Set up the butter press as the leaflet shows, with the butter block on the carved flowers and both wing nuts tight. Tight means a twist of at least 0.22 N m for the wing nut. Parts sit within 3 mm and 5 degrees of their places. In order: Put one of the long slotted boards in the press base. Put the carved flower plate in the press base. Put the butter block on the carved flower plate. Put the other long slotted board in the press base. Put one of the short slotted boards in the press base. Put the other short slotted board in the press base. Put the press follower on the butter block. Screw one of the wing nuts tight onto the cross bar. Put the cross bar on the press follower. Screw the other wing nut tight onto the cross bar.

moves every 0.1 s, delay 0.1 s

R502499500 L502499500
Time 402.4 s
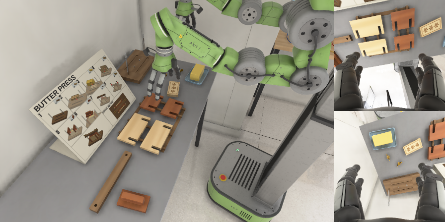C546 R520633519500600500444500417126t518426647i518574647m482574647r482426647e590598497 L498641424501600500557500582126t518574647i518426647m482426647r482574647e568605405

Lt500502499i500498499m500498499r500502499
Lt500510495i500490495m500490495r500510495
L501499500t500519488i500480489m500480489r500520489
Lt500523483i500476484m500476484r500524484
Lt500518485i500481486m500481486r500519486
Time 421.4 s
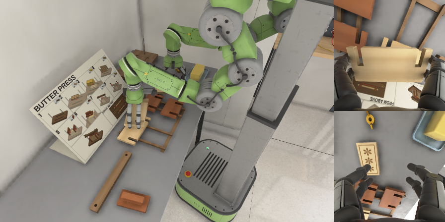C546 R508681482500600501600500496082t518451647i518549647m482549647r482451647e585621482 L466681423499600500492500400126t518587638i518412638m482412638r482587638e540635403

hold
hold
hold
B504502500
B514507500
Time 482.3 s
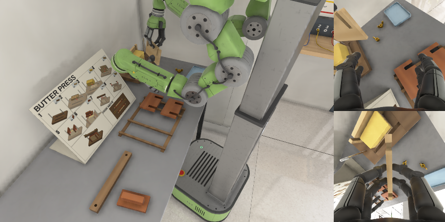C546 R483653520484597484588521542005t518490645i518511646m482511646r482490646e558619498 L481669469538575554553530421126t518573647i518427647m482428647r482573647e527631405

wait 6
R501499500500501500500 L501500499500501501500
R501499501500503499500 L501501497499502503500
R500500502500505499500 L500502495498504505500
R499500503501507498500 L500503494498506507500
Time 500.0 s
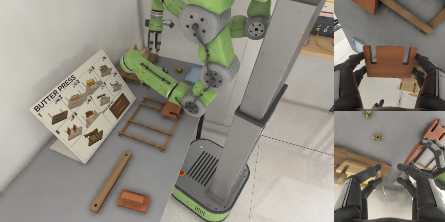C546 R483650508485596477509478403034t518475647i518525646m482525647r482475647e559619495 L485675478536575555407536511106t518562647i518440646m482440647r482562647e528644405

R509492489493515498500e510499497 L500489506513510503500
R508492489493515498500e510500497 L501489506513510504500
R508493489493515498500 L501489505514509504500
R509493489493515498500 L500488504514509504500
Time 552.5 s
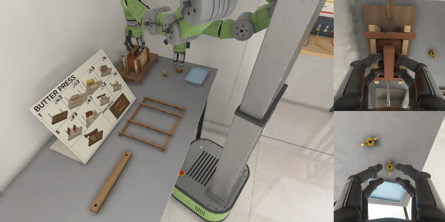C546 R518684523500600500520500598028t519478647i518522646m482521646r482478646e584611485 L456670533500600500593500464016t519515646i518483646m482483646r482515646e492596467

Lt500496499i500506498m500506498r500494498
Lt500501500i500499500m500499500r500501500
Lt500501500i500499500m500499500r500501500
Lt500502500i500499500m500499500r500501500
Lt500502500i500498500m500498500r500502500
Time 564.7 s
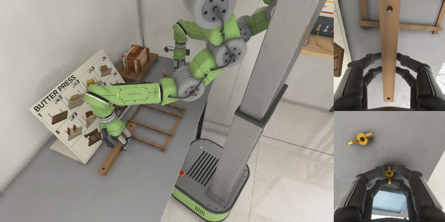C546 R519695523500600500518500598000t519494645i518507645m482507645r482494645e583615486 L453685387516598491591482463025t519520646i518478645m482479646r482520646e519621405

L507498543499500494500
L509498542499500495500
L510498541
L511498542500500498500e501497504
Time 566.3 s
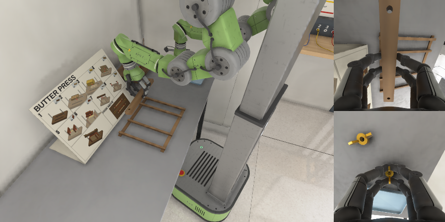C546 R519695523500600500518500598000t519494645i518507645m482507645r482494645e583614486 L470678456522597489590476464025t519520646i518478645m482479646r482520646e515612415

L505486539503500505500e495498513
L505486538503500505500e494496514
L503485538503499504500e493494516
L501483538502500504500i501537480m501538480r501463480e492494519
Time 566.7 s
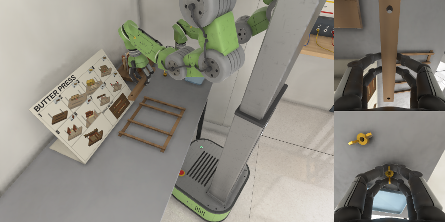C546 R519695523500600500518500598000t519494645i518507645m482507645r482494645e583615486 L472672473514599493592484464025t519520646i518478645m482479646r482520646e512610422

L500482537502500504500
L500482537502500504500
L501483538502500504500
L501483538502500504500
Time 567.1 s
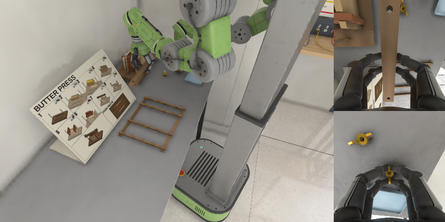C546 R519695523500600500518500598000t519494645i518507645m482507645r482494645e583615486 L472665490509599495593490463025t519520646i518478645m482479646r482520646e509607432

L500482538502500504500
L499481537502500504500
L497483536502500504500
L496485535502500504500
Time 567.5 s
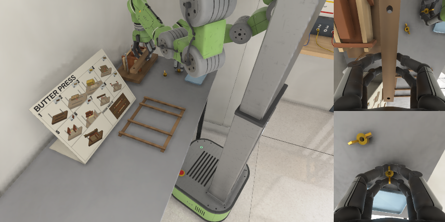C546 R519695523500600500518500598000t519494645i518507645m482507645r482494645e583615486 L471658506503600497593496463025t519520646i518478645m482479646r482520646e506601443

L494488534502500503500
L492491533502500502500
L490494531
L489496529
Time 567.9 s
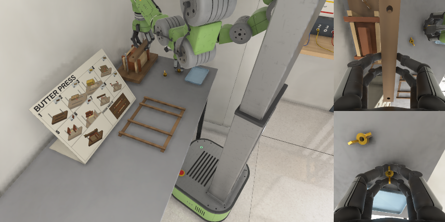C546 R519695523500600500518500598000t519494645i518507645m482507645r482494645e583615486 L468654521500600498593499463025t519520646i518478645m482479646r482520646e501595455

L490498524
L492498518
L495499512
L497499507
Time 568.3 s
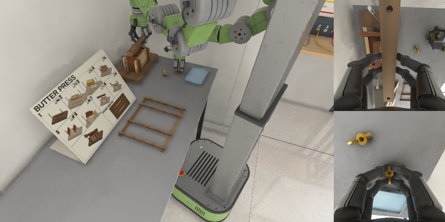C546 R519695524500600500518500598000t519494645i518507645m482507645r482494645e583615486 L464653531500600498593499463025t519520646i518478645m482479646r482520646e498590464

hold
hold
hold
L500499499
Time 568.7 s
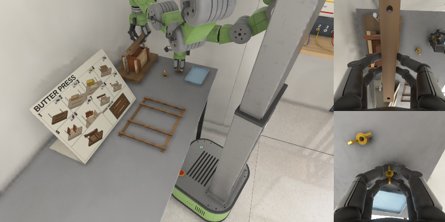C546 R519695523500600500518500598000t519494645i518507645m482507645r482494645e583615486 L464653533500600499593500463025t519520646i518478645m482479646r482520646e497590465

Rt500528482i500460468r500540469
L499499499i501538480m501538481r501463481
L498499499500500501500
L495499500t499474488i501538480m501538481r501463481
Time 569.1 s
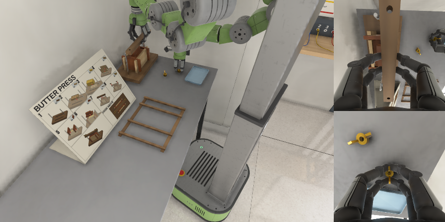C546 R519695524500600500518500598000t519494645i518507645m482507645r482494645e583615486 L463654533499600499593500463025t519520646i518478645m482479646r482520646e497590465

L493498501i501538480m501538481r501463481
L491498501i501538480m501538481r501463481
L490499501i501537480m501538481r501463481
L491500501501501501500i501537480m501538481r501463481
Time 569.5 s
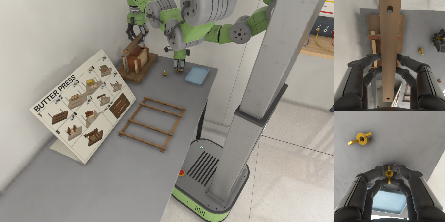C546 R519695524500600500518500598000t519494645i518507645m482507645r482494645e583615486 L460654534499600498593500463025t518520646i518478645m482479646r482520646e495588467

L493501501i501537480m501538481r501463481
L495501501i501537480m501538481r501463481
L497501500500500500500i501537480m501538481r501463481
L499501500i501537480m501538481r501463481
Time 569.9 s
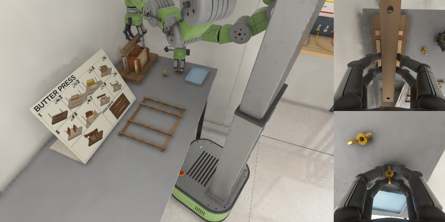C546 R519695523500600500518500598000t519494645i518507645m482507645r482494645e583615486 L457654535498600499593501463025t518520646i518478645m482479646r482520646e493587468

L500501499i501537479m501538480r501463480
L500499499
hold
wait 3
L501499497
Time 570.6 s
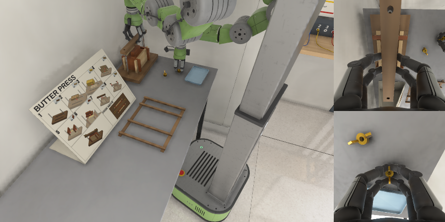C546 R519695523500600500518500598000t519494645i518507645m482507645r482494645e583615486 L457655535498600499593501463025t518520646i518479645m482479646r482520646e493587468

hold
hold
L500498498
hold
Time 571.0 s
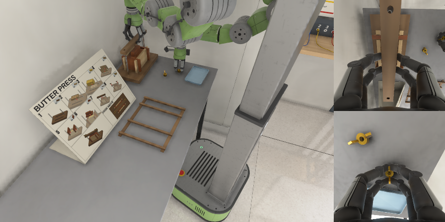C546 R519695523500600500518500598000t519494645i518507645m482507645r482494645e583615486 L457655535498600499593501463025t518520646i518479645m482479646r482520646e493587468

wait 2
L501499499
L501500499
hold
L501499499
L501499499500499500500
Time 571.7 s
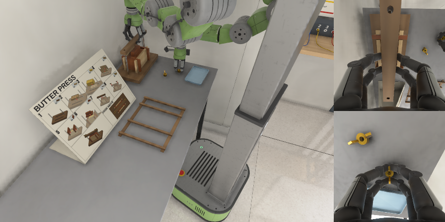C546 R519695524500600500518500598000t519494645i518507645m482507645r482494645e583615486 L457655535498600499593501463025t518520646i518479645m482479646r482520646e493587468

hold
L501499499
L501499499
hold
hold
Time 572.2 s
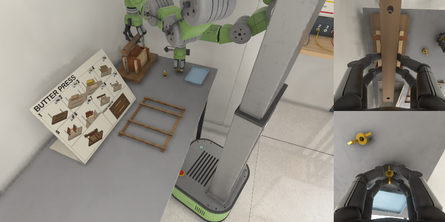C546 R519695524500600500518500598000t519494645i518507645m482507645r482494645e583615486 L457656535498600499593501463025t518520646i518479645m482479646r482520646e493587468

hold
L501499498
hold
hold
L501499499
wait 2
L500499499
hold
L500500499
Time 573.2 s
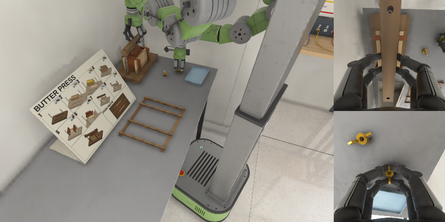C546 R519695524500600500518500598000t519494645i518507645m482507645r482494645e583615486 L457656535498600499593501463025t518520646i518479645m482479646r482520646e493587468

L501500499
hold
hold
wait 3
L501499499500499500500
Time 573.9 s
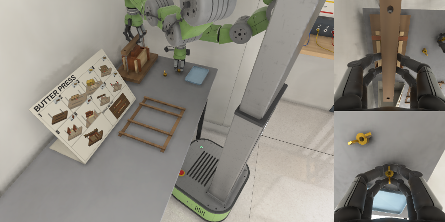C546 R519695523500600500518500598000t519494645i518507645m482507645r482494645e583615486 L457656535498600499593501463025t518520646i518479645m482479646r482520646e493587468

L501500499
L501501499
L501501498
L501501498
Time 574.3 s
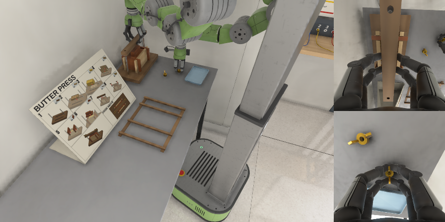C546 R519695523500600500518500598000t519494645i518507645m482507645r482494645e583615486 L457657535499600499593501464025t518520646i518479645m482479646r482520646e493587468

L500501498
L500501499
hold
L501500498
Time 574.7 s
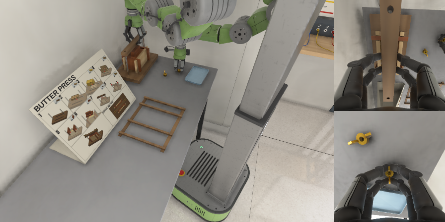C546 R519695524500600500518500598000t519494645i518507645m482507645r482494645e583615486 L457657535499600499593501464025t518520646i518479645m482479646r482520646e493588468

L501500498
hold
L501500499
hold
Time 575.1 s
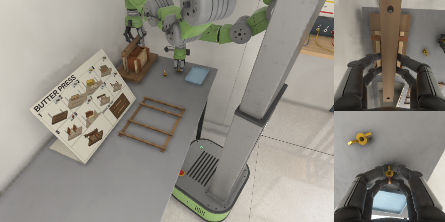C546 R519695523500600500518500598000t519494645i518507645m482507645r482494645e583615486 L457658535499600499593501464025t518520646i518479645m482479646r482520646e493588468

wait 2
L500500498
L500501498
L500502499500501500500
L500501499
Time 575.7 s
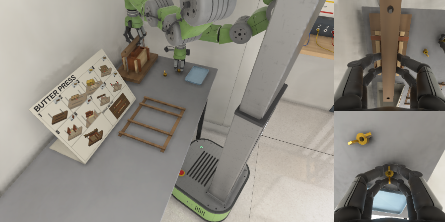C546 R519695523500600500518500598000t519494645i518507645m482507645r482494645e583615486 L457659535499600499593501464025t518520646i518479645m482479646r482520646e493588468

L500501499
L500501499
L501502498
L501502498
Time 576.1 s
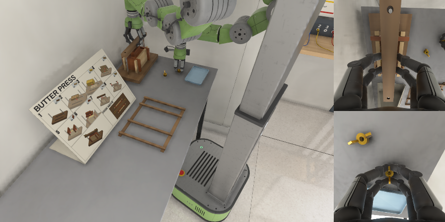C546 R519695523500600500518500598000t519494645i518507645m482507645r482494645e583615486 L457660535499600499593501463025t518520646i518479645m482479646r482520646e493588469

L501502499
L501501499
L501501499
L501501499
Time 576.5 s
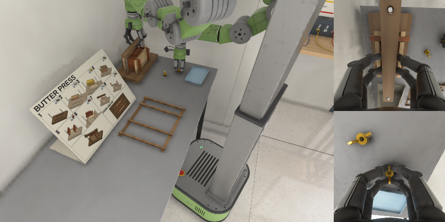C546 R519695524500600500518500598000t519494645i518507645m482507645r482494645e583615486 L457661535499600499593501463025t518520646i518479645m482479646r482520646e493589469

hold
Ri500459467r500540470
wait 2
L501500498
hold
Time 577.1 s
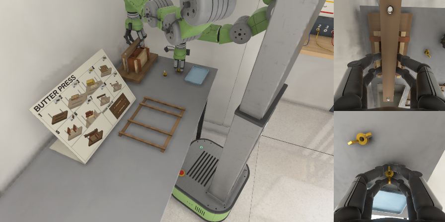C546 R519695523500600500518500598000t519494645i518507645m482507645r482494645e583615486 L457662535499600499593501463025t518520646i518479645m482479646r482520646e493589469

L500500498
L500500499
L500501498
L500502498
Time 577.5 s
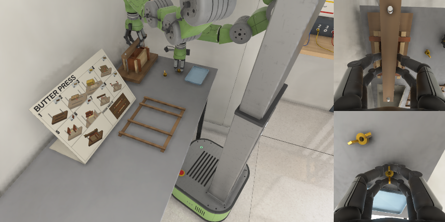C546 R519695524500600500518500598000t519494645i518507645m482507645r482494645e583615486 L457662535499600499593501463025t518520646i518479645m482479646r482520646e493589469

L500503498
L500503499
L501503499
L501503498501500500500t501474488m500538481
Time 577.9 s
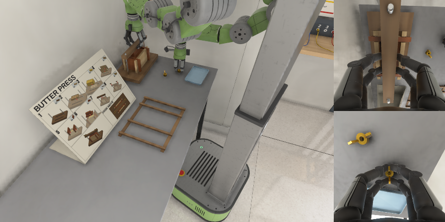C546 R519695523500600500518500598000t519494645i518507645m482507645r482494645e583615486 L457664535498600498593501463025t518520646i518479645m482479646r482520646e493589469

L501503498
L501503498
L501503498
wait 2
L501502498
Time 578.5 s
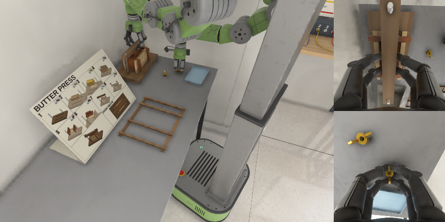C546 R519695523500600500518500598000t519494645i518507645m482507645r482494645e583615486 L457664535498600498593501463025t519520646i518479645m482479646r482520645e493589469

hold
L501502498501500499500
L501502498502500498500
L501503498
L501503498503499499500
hold
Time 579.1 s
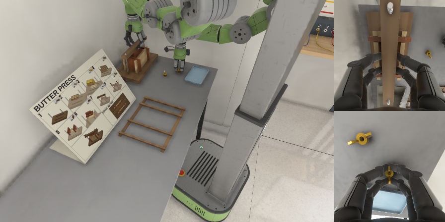C546 R519695523500600500518500598000t519494645i518507645m482507645r482494645e583615486 L457664535499600500593501464025t518520646i518479645m482479645r482520645e493590468

L501503498503500499500
hold
hold
L501501499
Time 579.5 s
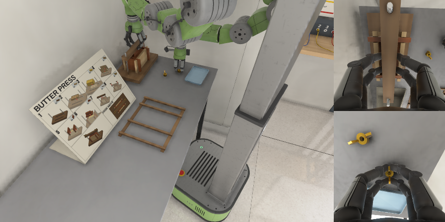C546 R519695523500600500518500598000t519494645i518507645m482507645r482494645e583615486 L457664535500600501593501464026t518520646i518478645m482479646r482520646e493591467

L501500499t500480492i500530486m500529488r500471487
Lt500493498i500511497m500511497r500489497
Lt500501500i500499500m500500501r500500501
Lt500501500i500499500m500499500r500501500
Lt500501500i500499500m500499500r500501500
Lt500502499i500499499m500499499r500502499
Lt500506500i500495500m500495500r500506500
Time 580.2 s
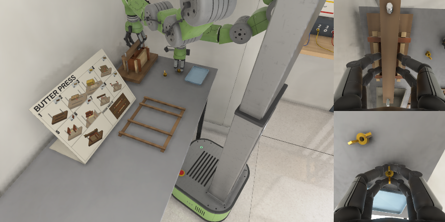C546 R519695523500600500518500598000t519494645i518507645m482507645r482494645e583615486 L457664535500600502593501464031t518522646i518476646m482476646r482522646e493591467

Lt500508500i500491500m500492500r500508500
Li500493501m500494501
Li500497500m500497500
Li500500501
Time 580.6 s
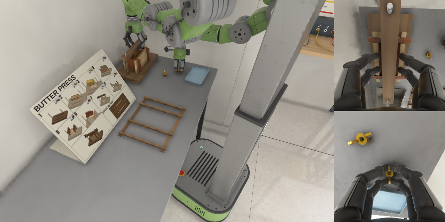C546 R519695524500600500518500598000t519494645i518507645m482507645r482494645e583615486 L457665535500600502593501464046t518530646i518468646m482469647r482530646e493591467

hold
hold
R500498499 L500496498
R500497499 L501492498e500500500
R501495499 L501487498e500498500
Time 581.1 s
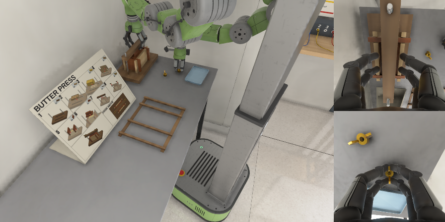C546 R519695524500600500518500598000t519494645i518507645m482507645r482494645e583615486 L457663535500600502593501464046t518530646i518469647m482469646r482530646e493591467

R501494499 L502482498e500497501
R500490500 L501476496
R500488501 L502476491499499499500
R499484502 L502478486
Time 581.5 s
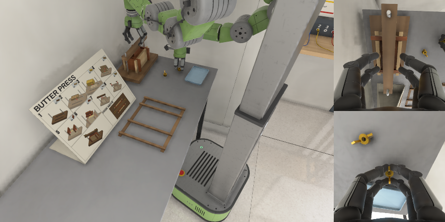C546 R519691524500600500518500598000t519494645i518507645m482507645r482494645e584613486 L457654534500600502593501464046t518530646i518469647m482469646r482531646e494590465

R497481503 L503481480499499498500
R496478505 L504488473498498498500
R496477507 L505493468498498498500
R496477508 L506497465498498497500
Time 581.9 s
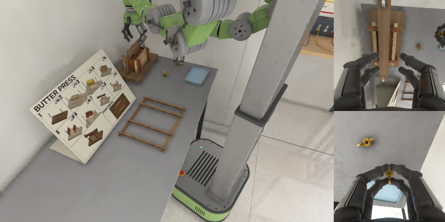C546 R518683526500600500518500598000t519494645i518507645m482507645r482494645e583611486 L459649524502600501594498466046t518530646i518469647m482469646r482531646e496592457

R496478509 L506497464498497497500
R496478510 L505498463497497497500
R495478511e492498506 L505498462497498497500
R494478512e490501507 L506499462497498497500
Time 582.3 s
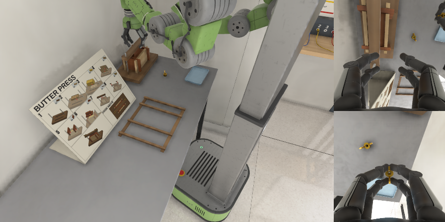C546 R516674531500600500518500598000t519494645i518507645m482507645r482494645e580608488 L461648509506600499595494469046t518530646i518469647m482469646r482531646e499595446

R492480513500499500500e487501509 L506499463497497497500
R488481514e484499511 L505499464497497497500
R485483515501499500500 L505499464498497497500
R484482516501498500500 L503501463498497497500
